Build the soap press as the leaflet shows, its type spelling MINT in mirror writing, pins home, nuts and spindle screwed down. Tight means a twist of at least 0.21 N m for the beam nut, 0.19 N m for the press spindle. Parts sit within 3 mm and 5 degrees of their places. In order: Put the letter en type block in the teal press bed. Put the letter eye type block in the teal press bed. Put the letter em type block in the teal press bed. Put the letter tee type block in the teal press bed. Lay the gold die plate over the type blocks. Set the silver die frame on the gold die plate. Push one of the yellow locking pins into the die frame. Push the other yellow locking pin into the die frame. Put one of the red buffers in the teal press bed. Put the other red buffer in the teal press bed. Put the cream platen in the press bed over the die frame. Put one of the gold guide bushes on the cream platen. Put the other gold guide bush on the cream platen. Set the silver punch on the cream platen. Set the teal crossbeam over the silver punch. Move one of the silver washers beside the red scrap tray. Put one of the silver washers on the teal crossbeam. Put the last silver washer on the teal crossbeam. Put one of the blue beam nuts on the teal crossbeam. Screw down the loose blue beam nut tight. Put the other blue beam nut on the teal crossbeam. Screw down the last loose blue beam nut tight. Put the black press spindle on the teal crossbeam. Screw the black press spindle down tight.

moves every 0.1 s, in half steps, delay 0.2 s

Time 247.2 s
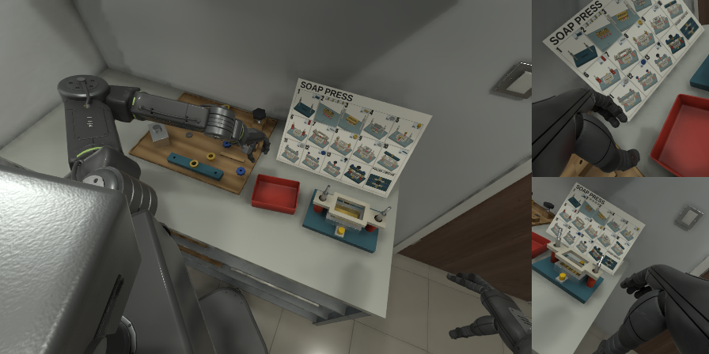C557 R593625261479596519532488594081t513490603i518589604m503590605r489590602l476588586e559609170 L498651369512599488432500427038t513485604i520435605m505433605r491466555l482467550e404596361

L371560553495498491500
L371562553495494491500
L374560556495492491500e453488442
L378560558493488493500l500500499e463482455
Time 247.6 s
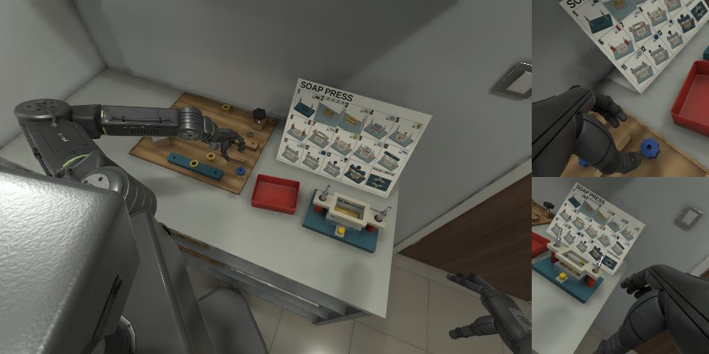C557 R593625261479596519532488594081t513490603i518589604m503590605r489590602l476588586e559609170 L479660378517597484432500427041t513487604i520434605m505433605r492466556l482467551e387600347

L393554558495488491500e479488473
L410548553496488493500
L431540541497490494500
L451534527499492499500
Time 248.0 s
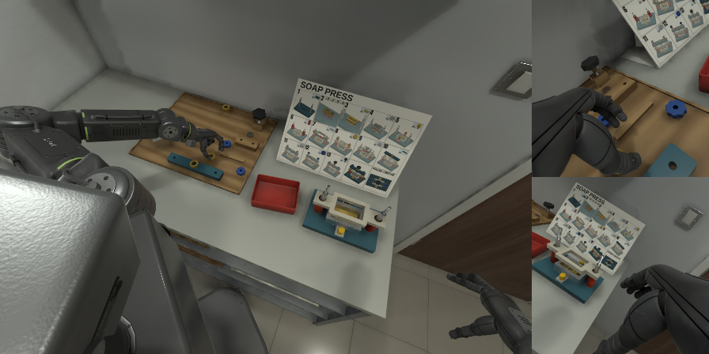C557 R593625261479596519532488594081t513490603i518589604m503590605r489590602l476588586e559609171 L461670387522596481436500424042t513488604i520433605m505433605r492466556l482467550e380598339

L473520515500494500500
hold
hold
hold
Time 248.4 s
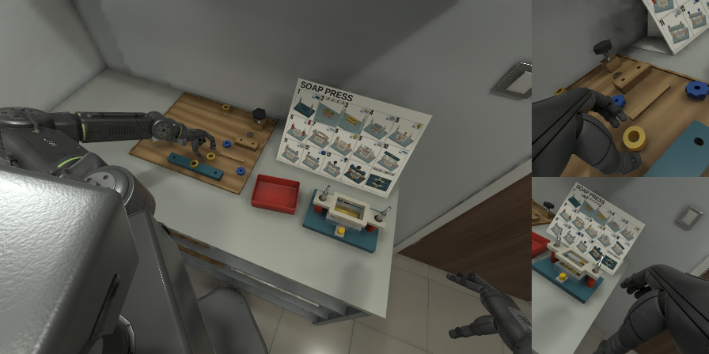C557 R593625261479596519532488594081t513490603i518589604m503590605r489590602l476588586e559609171 L454675391524595481439500421042t513488604i520433605m505433605r492466556l482467550e379598338

L499500499
hold
L500500497
L507504496
L517510495
L517518495499502499500
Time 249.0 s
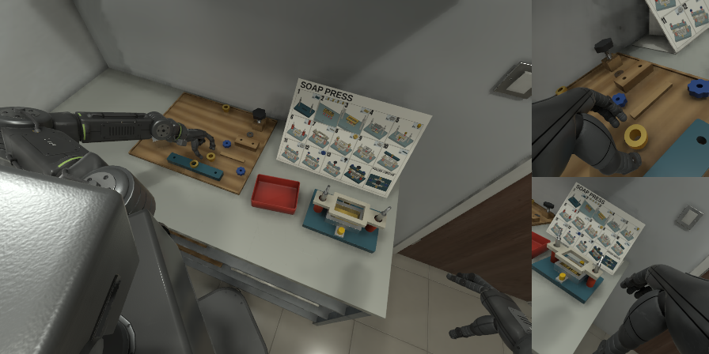C557 R593625261479596519532488594081t513490603i518589604m503590605r489590602l476588586e559609171 L454675391524595481439500421042t513488604i520433605m505433605r492466556l482467550e379598338

L513522496
L506522500
L501520499t500497500i500503500m500502500
L500514500t500492500i500508500m500508500
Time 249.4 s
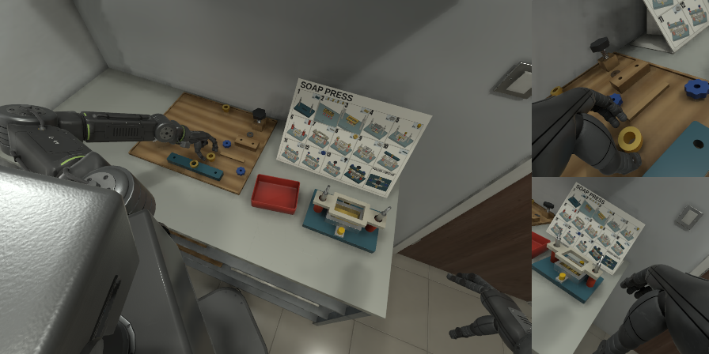C557 R593625261479596519532488594081t513490603i518589604m503590605r489590602l476588586e559609171 L456677391525595481439500421042t513488604i520433605m505433605r492466556l482467550e381598341

L499510499t500488500i500512500m500511500
Lt500495500i500505500m500506500
Lt500495499m500501499r500500499
Lt501488496i499504498m500503498r500500497l500500498
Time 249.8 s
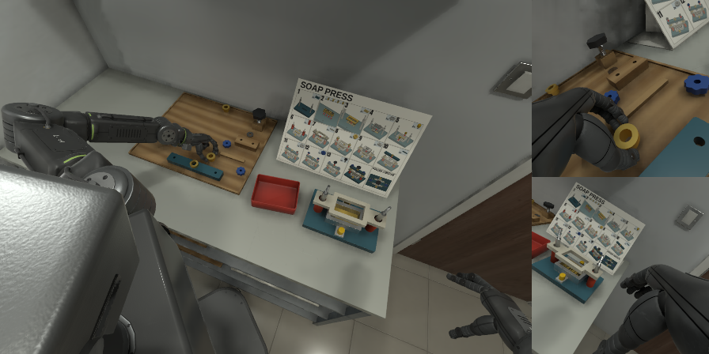C557 R593625261479596519532488594081t513490603i518589604m503590605r489590602l476588586e559609170 L457680391525595480439500421029t513481604i520441605m505440605r492466556l482467550e382598342

Lt502480494i498509497m499507497l501500498
Lt502482495l501500498
Lt502482495i499511497m500509497r500500498l501499498
Lm500509498r500500498
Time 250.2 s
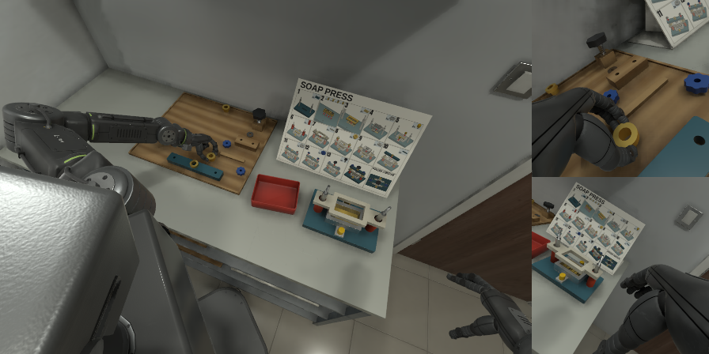C557 R593625261479596519532488594081t513490603i518589604m503590605r489590602l476588586e559609170 L456681391525595481439500421026t513479604i520441605m505441604r492466554l482467548e382598342

Lt501482495i499511498m500508498r500500498l500500498
L500498497t501488497i499508499m500505499r500500498l500500498
L502498496r500500498
Lr500500498l500500498
Lr500500498l500499498
